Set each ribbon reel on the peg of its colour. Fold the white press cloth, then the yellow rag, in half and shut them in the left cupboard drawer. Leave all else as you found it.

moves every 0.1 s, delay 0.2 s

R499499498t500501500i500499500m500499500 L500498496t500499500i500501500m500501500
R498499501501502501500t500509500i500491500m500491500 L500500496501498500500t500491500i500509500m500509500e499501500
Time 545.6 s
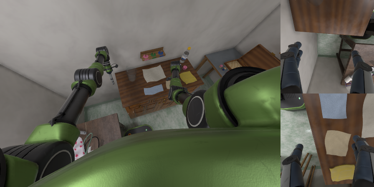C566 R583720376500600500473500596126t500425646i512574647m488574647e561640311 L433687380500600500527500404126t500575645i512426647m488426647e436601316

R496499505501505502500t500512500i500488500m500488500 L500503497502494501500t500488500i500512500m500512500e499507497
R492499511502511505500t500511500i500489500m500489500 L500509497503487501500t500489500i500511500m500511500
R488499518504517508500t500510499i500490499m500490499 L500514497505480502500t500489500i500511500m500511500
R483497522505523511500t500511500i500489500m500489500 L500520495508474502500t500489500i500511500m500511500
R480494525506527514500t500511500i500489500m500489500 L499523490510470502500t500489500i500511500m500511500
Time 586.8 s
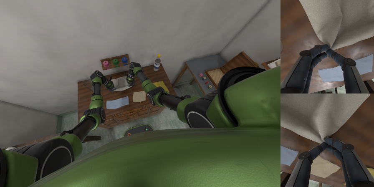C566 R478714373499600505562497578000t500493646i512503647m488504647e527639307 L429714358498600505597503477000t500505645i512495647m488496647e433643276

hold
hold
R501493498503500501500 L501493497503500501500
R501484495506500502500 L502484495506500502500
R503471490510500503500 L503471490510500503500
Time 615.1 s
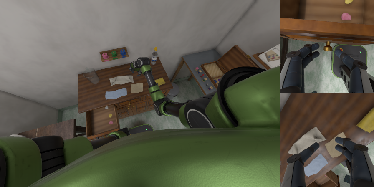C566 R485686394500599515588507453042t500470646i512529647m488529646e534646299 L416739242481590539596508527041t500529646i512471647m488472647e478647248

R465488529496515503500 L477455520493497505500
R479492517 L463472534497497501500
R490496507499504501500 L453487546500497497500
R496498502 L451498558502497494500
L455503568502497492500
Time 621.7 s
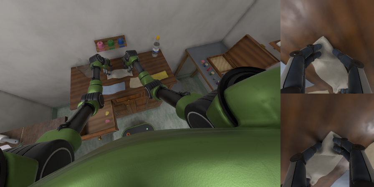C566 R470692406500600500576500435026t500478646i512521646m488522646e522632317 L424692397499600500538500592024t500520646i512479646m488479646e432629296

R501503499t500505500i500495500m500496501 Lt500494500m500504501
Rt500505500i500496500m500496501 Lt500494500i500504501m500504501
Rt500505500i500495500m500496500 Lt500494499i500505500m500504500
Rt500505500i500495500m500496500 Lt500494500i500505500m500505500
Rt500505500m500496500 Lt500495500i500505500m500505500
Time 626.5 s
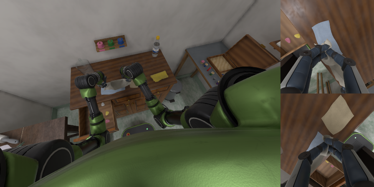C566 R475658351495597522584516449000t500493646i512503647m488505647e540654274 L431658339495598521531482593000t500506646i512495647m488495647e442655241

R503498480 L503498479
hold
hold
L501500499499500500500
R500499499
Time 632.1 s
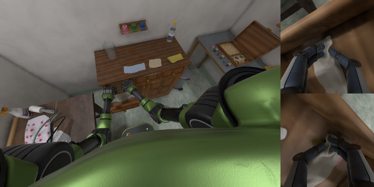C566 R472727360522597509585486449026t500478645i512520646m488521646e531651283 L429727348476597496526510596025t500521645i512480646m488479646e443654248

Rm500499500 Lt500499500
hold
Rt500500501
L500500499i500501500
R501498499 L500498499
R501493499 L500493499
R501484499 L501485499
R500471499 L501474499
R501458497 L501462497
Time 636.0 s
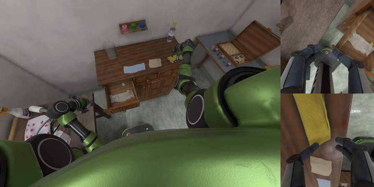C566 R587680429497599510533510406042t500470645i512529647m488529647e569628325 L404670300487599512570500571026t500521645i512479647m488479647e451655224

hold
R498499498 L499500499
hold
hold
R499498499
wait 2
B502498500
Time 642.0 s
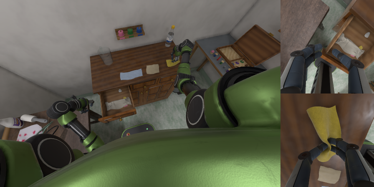C566 R585680428499600506541506409000t500494645i512511646m488511646e569628324 L404670300487598512570500571026t500522645i512479647m488479647e451655224

R499475498507500502500
R499485499
R500492499
hold
R500498498
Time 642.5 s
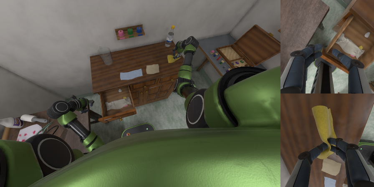C566 R585670428496599516540517410000t500494645i512511646m488511646e569631321 L404670300487599512570500571026t500522645i512479647m488479647e450655224

hold
hold
hold
R492498493501498500500 L508502498499502501500t500496500i500504500m500505500
R482497486501495499500 L518506496498504502500i500505500m500506500
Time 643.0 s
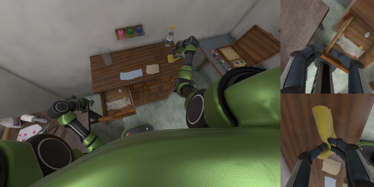C566 R585669427496599517540517410000t500494645i512511646m488511646e569631321 L404670300487598512570500571026t500522645i512479647m488479647e451655224

R466496474501490498500 L535512493497508502500t500495500i500505500
R453494463501486498500 L550517490496511503500t500496500i500505500m500506500
R441494453501482497500 L561523485496515502500t500496500i500505500m500506500
R435494448501480497500 L567527479497517501500t500496500i500505500m500506500
R431495445501479496500 L567531471499519499500t500496501i500505500m500506500
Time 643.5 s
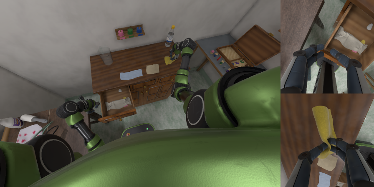C566 R571668418496598517553517417000t500494645i512511646m488510646e563639312 L418675297485598509577506563012t500515645i512485647m488487647e455653213

R430496444501479496500 L564535465502520498500t500496501i500505500m500506500
R429497444501479497500 L562538460504519497500t500495500i500506500m500506500
R430498444501479497500 L560539458506518496500t500494500i500506500
R430498444501479497500 L557539459507516497500t500496499i500502499m500503499
R430499444501479497500 L552537461507514498500t500489495i500508496m500509496
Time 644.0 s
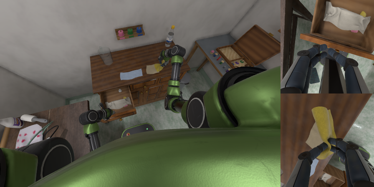C566 R544667397496598518575515435000t500494645i512510646m488510646e553649296 L444689285489598514591504541000t500509646i512493647m488495647e454643187

R429500444501478497500 L541530468507511499500t500481490i500514493m500515492
R429501444501478497500 L530523476505508499500t500476485i500519490m500519489
R429501444501478496500 L518513485t500483491i500513494m500514493
R430501445501479496500 L509507492502502499500t500491495i500507497m500509496
R431502445501479497500 L504502497t500498499i500501500m500503499
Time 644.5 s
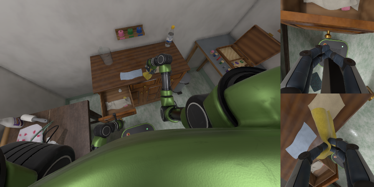C566 R516667375496598519591512460000t500495645i512510646m488509645e547653282 L460701274493597522596501527000t500501643i512498645m488499645e435633172

R431502444501479497500 Lt500503501i500498501m500499500
R431502444501478497500
R430502444501478497500
R430502445501478497500 Li500499500
R430502445501479497500
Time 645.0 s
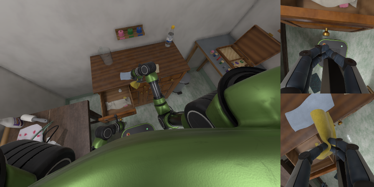C566 R488668354496598520599507488000t500495645i512510646m488509645e544654273 L461701273494597524596500527000t500505644i512496646m488497646e433633172

R430502445501479497500
R431503445501479497500
R438509451500481497500
R447518458499484497500m500483492
R463532471497488497500
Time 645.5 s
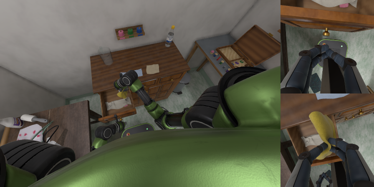C566 R460669332495598520599501516000t500495645i512510646m488509645e538654273 L461701273494597524596500527000t500505644i512496646m488497646e433633172

R478545482496493497500 Li500501500
R490556491495496496500
R497562497494498496500
R501565499494499496500
R502565500494500496500
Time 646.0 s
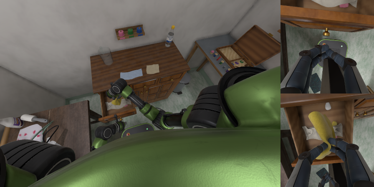C566 R451687325499599515596497527000t500495645i512510646m488509645e535653272 L461701273494597524596500527000t500505644i512496646m488497646e433633172

R500563500495501495500
R496558499496501494500
R490550497496500492500
R484542496497500491500
R480534494498500492500
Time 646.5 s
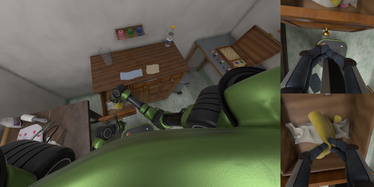C566 R450711324508599507596491526000t500495645i512510646m488509645e532653275 L461701273494597524596500527000t500505644i512496646m488497646e433633172

R478528493498500494500
R479524493498500498500
R482520494499500502500t500524485i500482491
R487515496499500504500t500514491i500489495m500490495
R493510497499500505500t500494498i500504499m500505499
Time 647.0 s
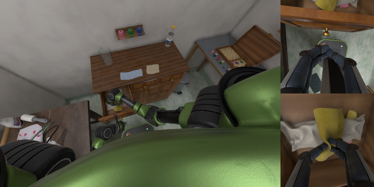C566 R442723322515599504595484527000t500495645i512510646m488509646e522649280 L461701273494597524596499527000t500505644i512496646m488497646e434633172

R496505498499500505500t500480501i500514501m500515501
Rt500478501i500516501m500517501
Rt500480501i500515501m500515501
R501500500t500492500i500507500m500507500
R501500500500500500500i500502500m500502500
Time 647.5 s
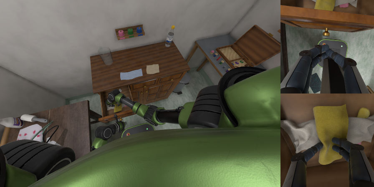C566 R439726321510599503596490527033t500474645i512525646m488524646e522649280 L461701273494597524596499527000t500505644i512496646m488497646e434633172

Rt500502500i500499500
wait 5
R501498500
R501493500
R501486500
R501474499
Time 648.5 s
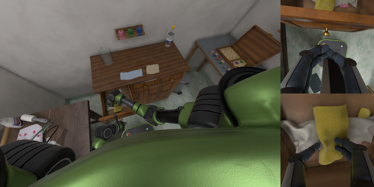C566 R439726322510599503596490527036t500473645i512526646m488527646e522649280 L461701273494597524596499527000t500505644i512496646m488497646e434633172

R501461499
R501447499
R501438499
R504432500
R510432502501500500500t500494500i500505500m500505500
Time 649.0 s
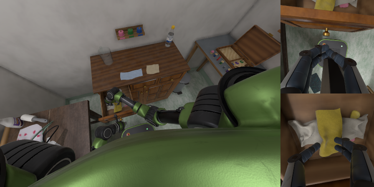C566 R439713322510599503596490527036t500473645i512526646m488526646e524650278 L461701273494597524596499527000t500505644i512496646m488497646e434633172

R525439506503500501500t500488500i500512500m500512500
R541450511505500503500
R560462515507499504500
R574470519509499505500
R582475521511499505500
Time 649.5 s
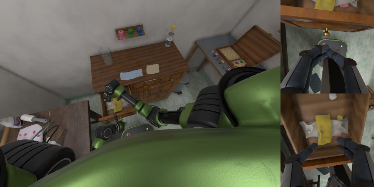C566 R447689324507599507596491526056t500463645i512536646m488536646e531652276 L461701273494597524596499527000t500505644i512496646m488497646e434633172

R586478522512500506500
R586479522512500506500
R587479522512499505500
R586479523512499505500
R586479523512499505500
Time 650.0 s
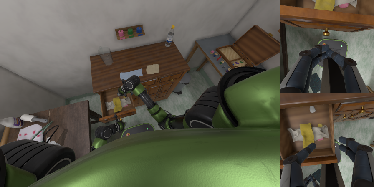C566 R479679333498598522596496526059t500461645i512538646m488538646e550655262 L461701273494597524596499527000t500505644i512496646m488497646e433633172

R584480522512500505500
R579481521511500505500
R565485517509500504500
R549489513507500503500
R530494508
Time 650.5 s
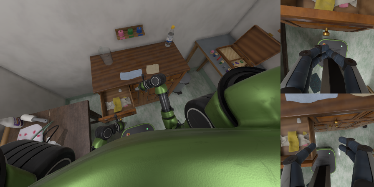C566 R512670342490593536596500527059t500461645i512538646m488538646e552655250 L461701273494597524596499527000t500505644i512496646m488497646e433633172

hold
hold
hold
hold
hold
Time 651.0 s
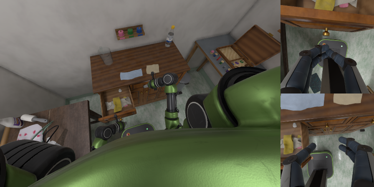C566 R521668345488591541596500527059t500461645i512538646m488538646e551654249 L461701273494597524596500527000t500505644i512496646m488497646e433633172

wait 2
R501500500 L501500500
L501500501
hold
R501500500
Lt500499500
hold
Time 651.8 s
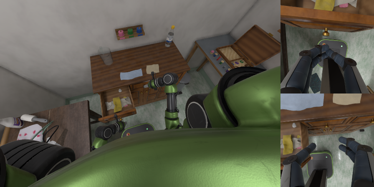C566 R522668345488591541596500527059t500461645i512538646m488538646e551654249 L461701274494597524596500527000t500505644i512496646m488497646e433633172

hold
R500500500 L500507500501500501500
L500516501502500501500
L500531502504500502500
L499541505507500502500
L496544512508500502500
L493540522508500502500
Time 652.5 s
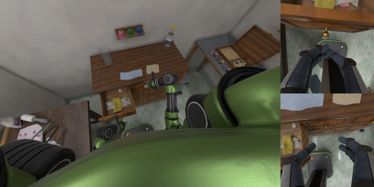C566 R522668345488591541596500527059t500461645i512538646m488538646e551654249 L461707274493596526596500527000t500504644i512496646m488497646e430634173

L489528536508500502500
L486517549508500503500
L484507560508500503500
L482504565507500502500
L481502567507500502500
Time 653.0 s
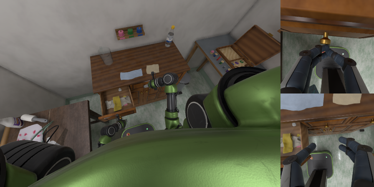C566 R522668345488591541596500527059t500461645i512538646m488538646e551654250 L458720287490593536596500527000t500505644i512497645m488497646e439641183

L480501568507500502500
L480500568508500502500
L480500568508500502500
L480500567509500503500t500500499
L481499566509500503500
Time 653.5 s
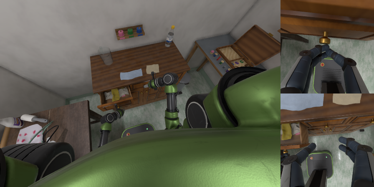C566 R522668345488591541596500527059t500461645i512538646m488538646e551654249 L451721312487588545596500527000t500505644i512497645m488497646e446650201

L482499561508500502500
L484498554507500502500
L487498543m500501500
L490498533
L493497523
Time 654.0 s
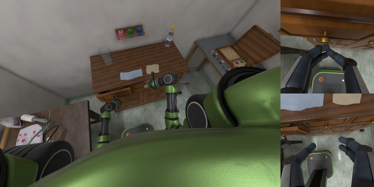C566 R522668345488591541596500527059t500461645i512538646m488538646e551654249 L444722336485583554596500527000t500505644i512497645m488497646e445654219

L496497514
L499495502
L503493489
L508486473
L512480459t500500501i500499500
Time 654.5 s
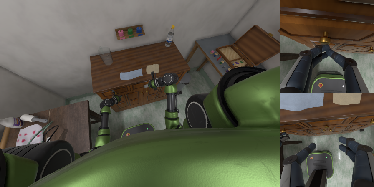C566 R522668345488591541596500527059t500461645i512538646m488538646e551654249 L442721343485582555596500527000t500505644i512497645m488497646e445655223

L514470451t500513503i500487503m500487503
L515465449t500532505i500470505m500463504
L512467456t500545503i500455503m500448501
L509474467t500542499i500456499
L506484480t500528496i500470496m500473496
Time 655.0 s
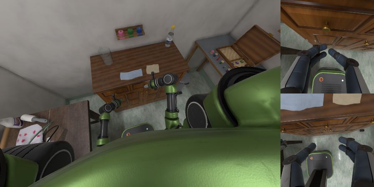C566 R522668345488591541596500527059t500461645i512538646m488538646e551654249 L446712327484582555596500527029t500524648i512479649m488477650e446651205

L503491490t500514497
Lt500505498
Lt500501500
hold
hold
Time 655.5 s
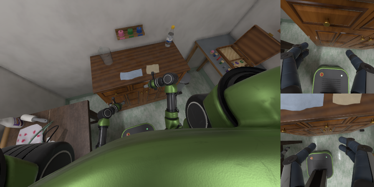C566 R522668345488591541596500527059t500461645i512538646m488538646e551654249 L448706320484582555596500527100t500559645i512442647m488442647e446649199

hold
hold
hold
hold
hold
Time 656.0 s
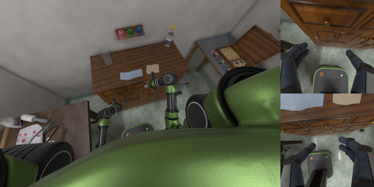C566 R522668345488591541596500527059t500461645i512538646m488538646e551654249 L448706320484582555596500527101t500559646i512442646m488442647e446649199

hold
hold
hold
hold
hold
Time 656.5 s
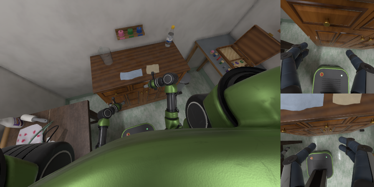C566 R522668345488591541596500527059t500461645i512538646m488538646e551654249 L448706320484582555596500527101t500559646i512442646m488442647e446649199

done
